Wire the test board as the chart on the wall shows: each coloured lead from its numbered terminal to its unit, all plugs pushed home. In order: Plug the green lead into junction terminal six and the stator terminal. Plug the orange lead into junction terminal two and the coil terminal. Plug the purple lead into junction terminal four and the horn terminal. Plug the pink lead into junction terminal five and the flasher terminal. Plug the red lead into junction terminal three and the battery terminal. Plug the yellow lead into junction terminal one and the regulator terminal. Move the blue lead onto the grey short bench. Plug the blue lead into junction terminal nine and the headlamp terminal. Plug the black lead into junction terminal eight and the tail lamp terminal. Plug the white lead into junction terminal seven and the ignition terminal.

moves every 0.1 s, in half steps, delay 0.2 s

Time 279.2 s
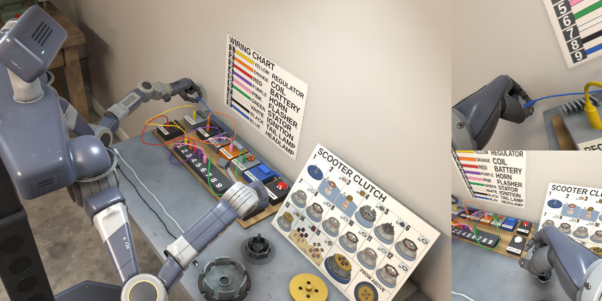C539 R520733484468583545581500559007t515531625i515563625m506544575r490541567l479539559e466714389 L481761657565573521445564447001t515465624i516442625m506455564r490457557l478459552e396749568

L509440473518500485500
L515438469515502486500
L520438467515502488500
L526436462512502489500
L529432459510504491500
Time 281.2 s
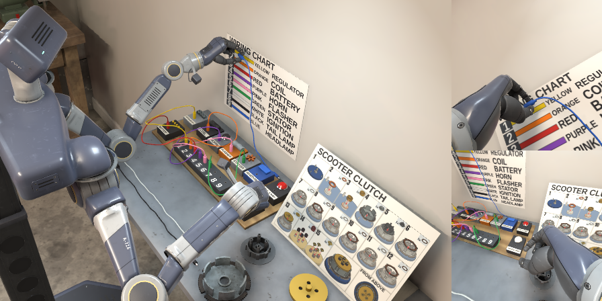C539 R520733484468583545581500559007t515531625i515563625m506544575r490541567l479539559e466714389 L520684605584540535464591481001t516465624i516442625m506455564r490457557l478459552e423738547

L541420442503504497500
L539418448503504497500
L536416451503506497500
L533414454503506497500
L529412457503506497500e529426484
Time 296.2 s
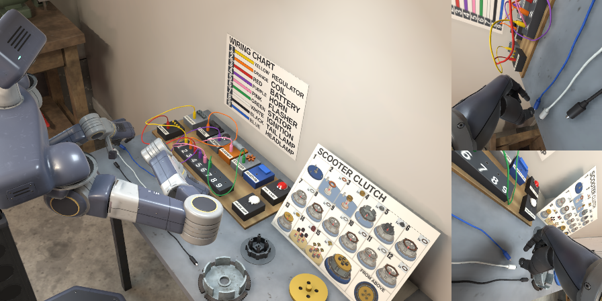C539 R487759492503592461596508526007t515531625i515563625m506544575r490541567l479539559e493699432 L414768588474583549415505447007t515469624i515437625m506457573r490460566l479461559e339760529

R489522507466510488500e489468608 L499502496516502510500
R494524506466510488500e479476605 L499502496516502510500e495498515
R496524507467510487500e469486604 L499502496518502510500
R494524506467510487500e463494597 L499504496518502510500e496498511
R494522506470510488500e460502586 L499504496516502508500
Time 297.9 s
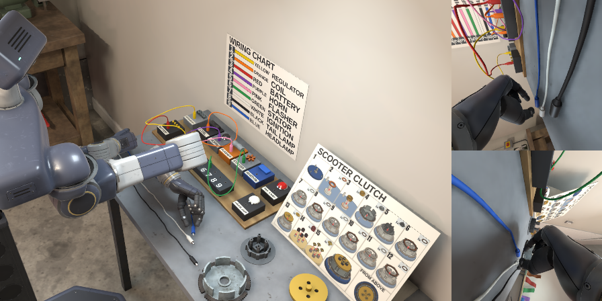C539 R484771494507554416600496506007t515531625i515563625m506544575r490541567l479539559e481692484 L414770587462554575412505452007t515469624i515437625m507456574r490460566l479461559e335759536

hold
L499498497
hold
L498500499500498500500
R501504498500498500500 L502500501500488500500
R503512499 L505502504502478501500
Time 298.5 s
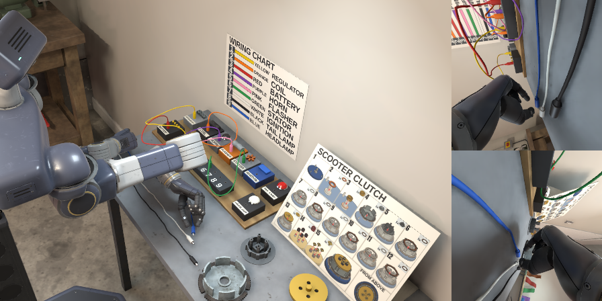C539 R485771494507554416600496506007t515531625i515563625m506544575r490541567l479539559e482692484 L414769587462554575412505452007t515469624i515437625m507456574r490460566l479461559e335759536

R503520499500498500500 L505504504502474501500
R502524501 L506506502500474500500
R500514500 L504508501500474500500
R498504499t501500500 L503510503500476500500
L503518503501486498500
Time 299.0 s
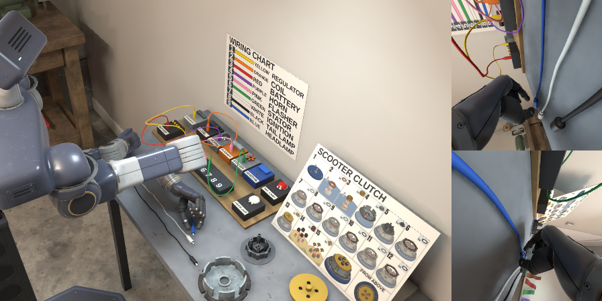C539 R485775494508554416600496507007t514531625i515563625m506544575r490541567l479539559e481695484 L415771588449554567422505437007t515469624i515437625m507456574r490460566l479461559e346762531

Rt503500500 L503526503
L500518500
Rt504500500 L498506499
hold
Lt503501501
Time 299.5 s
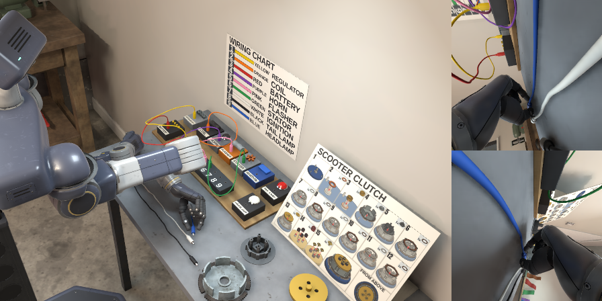C539 R485775494509554416600496507007t513531624i515563625m506544575r490541567l479539559e481695485 L416775588442554561430506429007t513469624i515437625m507456574r490460566l479461559e352763528

Rt503504500i500496500 Lt503497500i500503500
Rt502505500i500495500 Lt503496500i501504500
Ri501494500 Lt503495500i501505500
Rt502506500i501493500 Lt502495500i501506500
Rt502505500i501492499 Lt502495500i501507500
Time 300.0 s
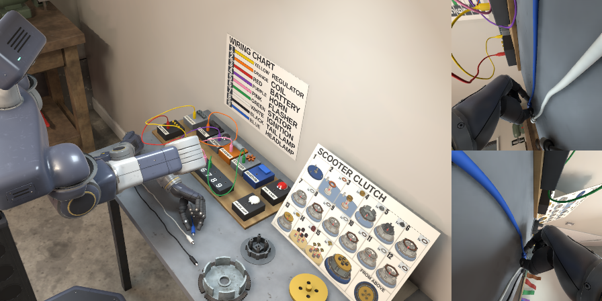C539 R485775494509554416600496507005t513532624i515562626m506544575r490541567l479539559e481695485 L416775588442554561430506429006t513468624i515438626m507456574r490460566l479461559e352763528

Rt501505500i501491499 Lt502495500i501508499
Rt502504499i502492498m500500499r500500499 Lt502497500i501509499
Rt502509497i502487496m500500497r500500497l500501499 Lt502496499i501509498r500500499
Rt503513495i503483494l501500497e503514492 Lt502491497i502513496m500500498r500500498l500500498
Rt503512496i503485495m500500497r500500497l501501497e509524480 Lt503488496i503515494m500500497r500500497
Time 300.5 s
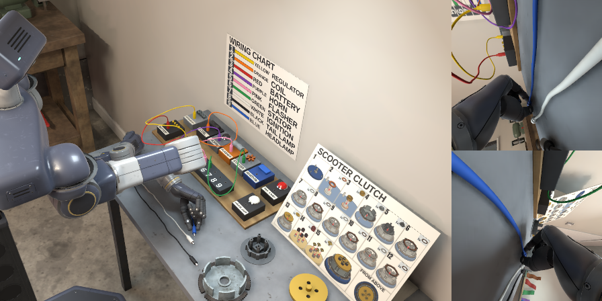C539 R486775494509554416600495507000t513536625i515559627m506544575r490541567l479539559e481695485 L416775588442554561430506429001t513464625i515440627m506456574r490460566l479461559e352763528

Rt502512496i503484495m500500497r500500497e509526480 L496504499t503489496m500500497r500500497l501500497
R496496499t502511497i503485495m500500497r500500497l501500498 L496496499t502489497i502516495m500500497r500500497
R496486499i502485495m500500497r500500497l500500498 L497486497t502490497i503516495m500500497r500500497l501499498
R498470499506498502500i502486495m500500497r500500497l500500498 L498464493496502499500t501491498i502513497m500500497r500500497l500499498
R500454500512496502500t502508498i501490497m500500497l500500498e517454480 L498444487492502493500t501493498i501508498m500500497r500500497l500500498
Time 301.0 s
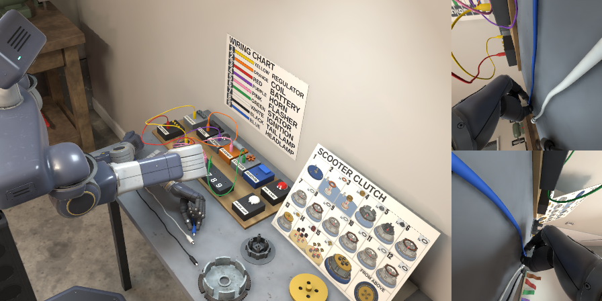C539 R485774494509554416600495507000t514537624i516558627m506544570r490541562l479540556e482699481 L416775588442554561430506429000t514463624i516442626m507456571r490460563l479461556e352762528

R501440498522494503500t501506498i501493498m500500497r500501498l500501498 L499424483486504487500t501493498i501507498m500500497r500499498l500499498
R501430496530492506500m500500499l500501499 L501410479481506481500m500500499l500500499
R506424496532492505500t501508498m500500501r500501500l500501501 L510404472479508476500t501492498r499498500
R511424499532490505500t501509498i501492498e521432431 L520404467481508476500t502491497l500500501
R515430501533490503500t502510497i502491497e516436429 L527406465481508476500t502490497i501509497
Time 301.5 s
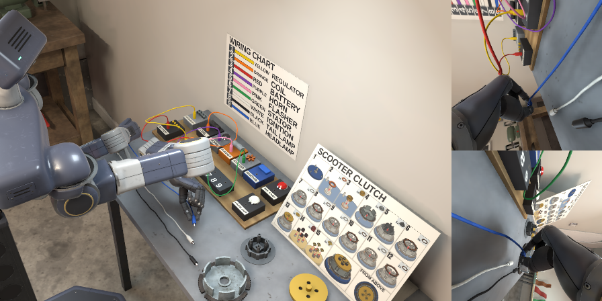C539 R486762495511567426599497512001t514535625i516557627m506544566r490541559l478540553e488686473 L417759585450566557428505431000t514465625i516443627m507456566r491460559l479459553e357763526

R516438501531490502500t502510497i502490497m500500499r500500499l500500499e510444427 L534412463481508476500t502491498i501508498e613472458
R520444503531490502500r500501499e504450425 L541418461482508477500t501493498i501507498
R523446506530488504500t501506498i501492498r500500499l501500500 L546422459482508479500
R527454507530488504500m500500501r500500501 L554432459482508479500m500500501e599442458
R528462510527488503500t501507498 L565442459483510482500e581432437
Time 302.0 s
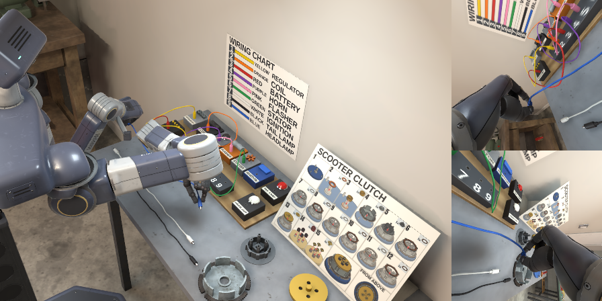C539 R490744496514586452598495520000t514536625i516558627m506544566r490542559l478541553e492670453 L426735575471584546424509435000t514464625i516442627m507456567r490458560l478459554e385757516

R517478506516494501500 L576456456480510483500e564432435
L577466461482508483500e550444458
L548480478489506490500e527470482
hold
hold
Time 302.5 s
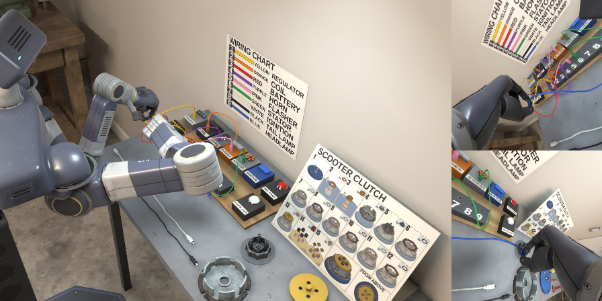C539 R496737498515594470596493526000t514535625i516557627m506544567r490542560l479541554e491665438 L446720562490594531421512440000t514465625i516442627m507456568r490458560l478459554e406740503

R496498501 L496500501501500498500
hold
hold
hold
L495500502
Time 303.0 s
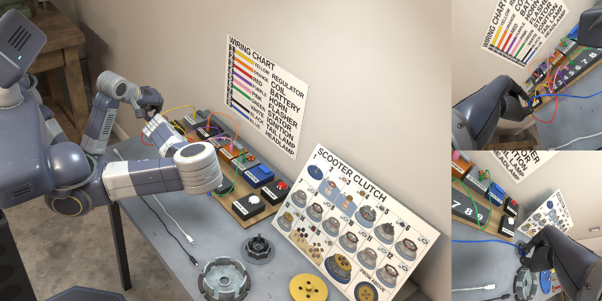C539 R496737499515594470596493526000t514535625i516557627m506544567r490542560l479541554e491665438 L448720562492595530420512441000t514465625i516442627m507456568r490458560l478459554e407739502

hold
R496498501
hold
R497498501500498500500 L497498501
hold
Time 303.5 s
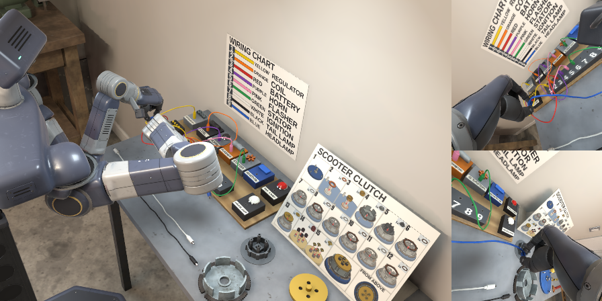C539 R496737499515594470596493526000t514535625i516557627m506544567r490542560l479541554e491665438 L448720562492595530420512441000t514465625i516442627m507456568r490458560l478459554e407739502

R506498502504498501500e502512488 L503500499
R520498505509498505500e505528468 L508498494498500499500
R535498508514494509500e504540451 L516498491494502498500
R550498509520490511500e497532434 L525496488493502496500
R556496509525488513500e490526425 L532498486493502496500
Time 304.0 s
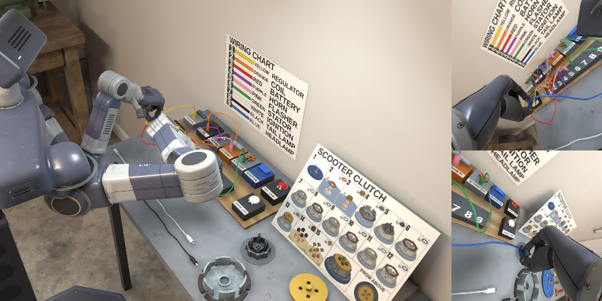C539 R499737500513596474596495528000t514535625i516557627m506544567r490542560l479541554e492668435 L449720561493595529420512441000t514465625i516442627m507456568r490458560l478459554e408738502

R561492508530488517500t502509498l500499501e485530421 L537498483491504497500
R554492508532486517500t502510497i501491497 L540498482489504494500
R542494508532486517500i501490497m500500499r500500499l500500499 L544498481489504494500
R531496508532486517500t501511497i501489496m500500498r500501498 L554498478485504493500
R525498508533486515500i502488496m500500497l500501498 L570498473480506491500
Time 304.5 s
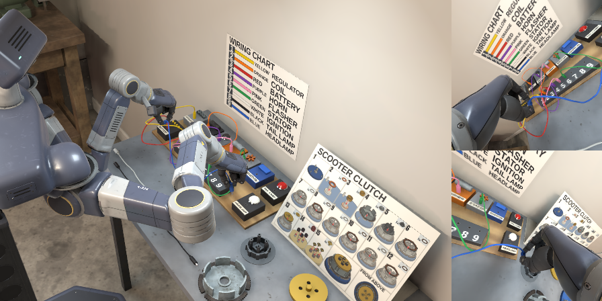C539 R514736503500600500592500539000t515536625i516557627m506544567r490542560l479540555e489676416 L460719556497598521419510442000t514465625i516442627m507456568r490458560l478459554e411734500

R521500507533486515500r500501498l500501498e481550462 L577502471476508490500
R516502508532486517500t501509498i501492498e482550471 L575508473476508490500t500492498r500500501
R515504507532486517500t502507498i501493498m500500501r499500500l501500500 L570510475477506488500t500491498i501508498
R513504506532486517500m500500502r500499502l501499502 L563512475477506488500t500490497i501509497m500500499r500500499
R511508504529488514500m500500503 L560518478475508487500i502510497l500500499
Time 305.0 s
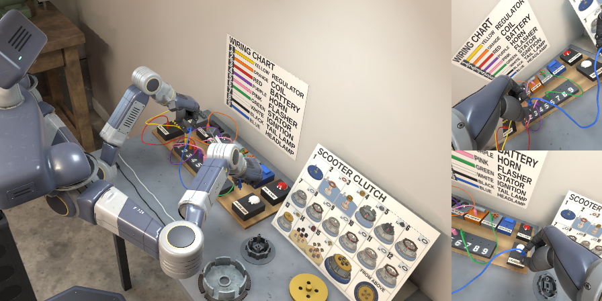C539 R520736506482594528586502551000t514536625i516558627m506544564r490543557l478541552e484690403 L480721548505600501416505446000t514464625i516442627m507456568r490458560l478459554e416727499

R511512504523490512500t501508498r500499502 L560528480473510487500t501489497i502512496m500500498r500499498l500500498e510486501
R511516506514494509500 L558542479471510486500i502512496m500500497r500499498
R508520507 L555554476469510485500r500499498l500499498
R506526508 L548564478467510485500m500499498r500499498
R505532510 L539570484465510484500t503488496m500499498r500499498
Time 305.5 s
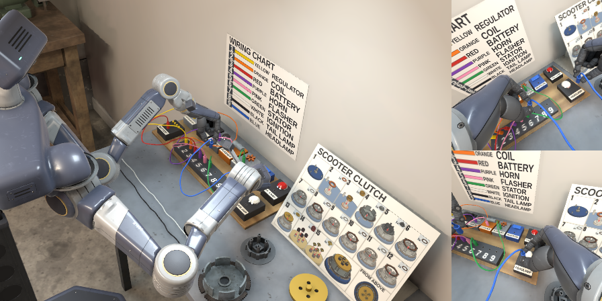C539 R524739508468584544581500559000t514536625i516557627m506544567r490541560l479540554e480705402 L498729541515596475412501452000t513464625i516443626m507456565r490458558l478459553e419722500

R506538508e502518513 L529576489471508486500
R504542506e499520510 L521578494482504490500
R502540501e496522507 L511570499491502495500
R500534500e496518505 L504554501
R498524499e497512503 L500532500t502490497i501509497
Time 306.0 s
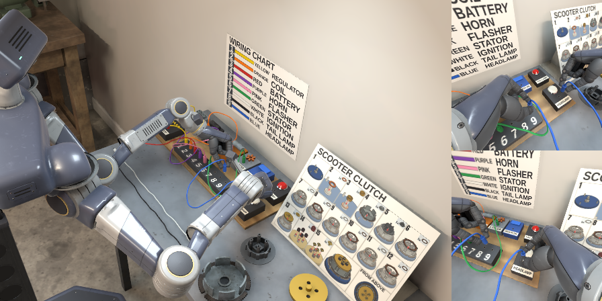C539 R526749510468584544581500559000t514536625i516558627m506544567r490541560l479540554e480710405 L508748536522585451409500459000t513464625i516443626m507455563r490457556l478458551e417728503

Re499508504 L498514499t502492498i501507498m500500501r500501501
Lt502493498i501506498m500501503r500501502l501501502
L496498501r500501503
Lt502492498m500501503l501501502
hold
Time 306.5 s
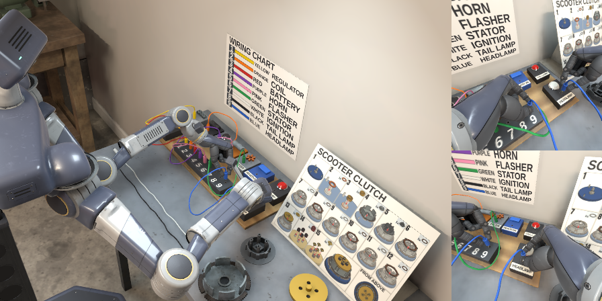C539 R526754510468584544581500559000t514536625i516558627m506544567r490541560l479540554e479713405 L509754536522584451409500459001t513464625i516442626m507456565r490458558l478459552e416730504

hold
hold
hold
L496498499498500499500
hold
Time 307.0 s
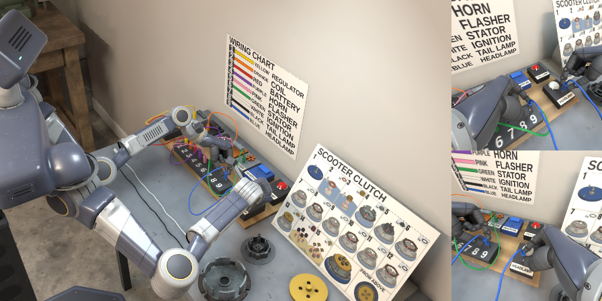C539 R526754510468584544581500559000t514536625i516558627m506544567r490541560l479540554e479713405 L509754536522584451409500459000t513464625i516442626m507456567r490458559l479459554e416731504

L497498501
L497498501
hold
R498502499 L497500501
R503510499502500501500 L497506508499500502500
R504516499503500503500 L498510512499500504500
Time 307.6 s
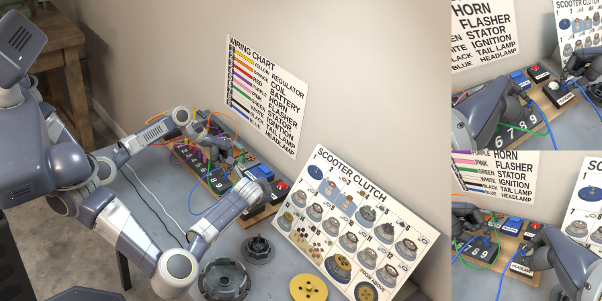C539 R526754510468584544581500559000t514536625i516558627m506544567r490541560l479540554e479713405 L509754536522584450409500459000t513464625i516442626m507456567r490458559l479459554e416730504

R502512501 L499508508
R498508499 L499504504
R496506499 L497502501
R496506499 L496504501
R496506501 L496506501
